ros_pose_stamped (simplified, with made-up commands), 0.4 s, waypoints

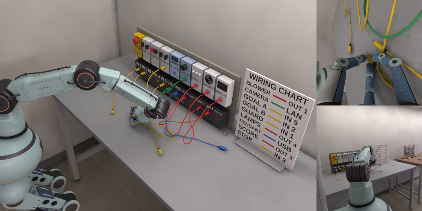R 492 -168 18, -13 77 -62, 11 -61 -78, 16, tips 0 -17 146, 14 8 146, -13 8 146. Base. Camera -138 -1333 1044, 45 67 -59, 83 -56 -1
pose: {position: {x: 0.4920, y: -0.1684, z: 0.0183}, orientation: {x: -0.896, y: -0.079, z: 0.035, w: 0.435}}
gripper: {position: 0.0163}
thumb: {thumb_x: 0.0000, thumb_y: -0.0166, thumb_z: 0.1463}
index: {index_x: 0.0144, index_y: 0.0085, index_z: 0.1461}
middle: {middle_x: -0.0125, middle_y: 0.0085, middle_z: 0.1458}
base: {forward: 0.0000, left: 0.0000, turn_left: 0.000}

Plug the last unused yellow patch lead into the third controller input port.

pose: {position: {x: 0.4917, y: -0.1644, z: 0.0102}, orientation: {x: -0.895, y: -0.078, z: 0.038, w: 0.437}}
gripper: {position: 0.0244}
index: {index_x: 0.0174, index_y: 0.0159, index_z: 0.1486}
middle: {middle_x: -0.0158, middle_y: 0.0143, middle_z: 0.1481}
base: {forward: 0.0000, left: 0.0001, turn_left: 0.000}
